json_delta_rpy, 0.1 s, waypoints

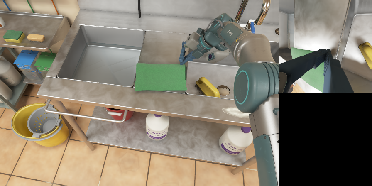R 801 186 900, 7 50 -86, -13 -85 -50, 0. Camera 162 234 1623, 52 13 -85, 17 -98 -4

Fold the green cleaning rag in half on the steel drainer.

{"arm": {"position": {"x": -1.8, "y": 9.8, "z": 20.1}, "rotation": {"roll": 0.0, "pitch": -0.1, "yaw": -0.1}}}
